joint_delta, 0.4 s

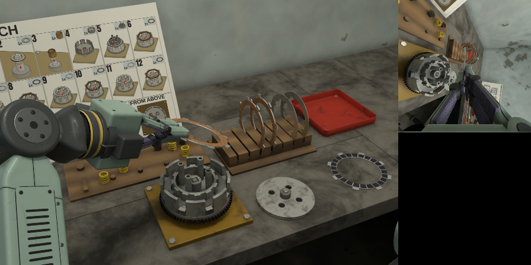R joints -80 68 56 110 53 84 -45, 649 59 172, 20 -88 -43, 6 -43 90, 1. Torso joints 565. Base. Camera 167 286 538, 71 -41 -57, -51 -86 -3

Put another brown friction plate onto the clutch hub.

R433405517523486502520499 B500500500
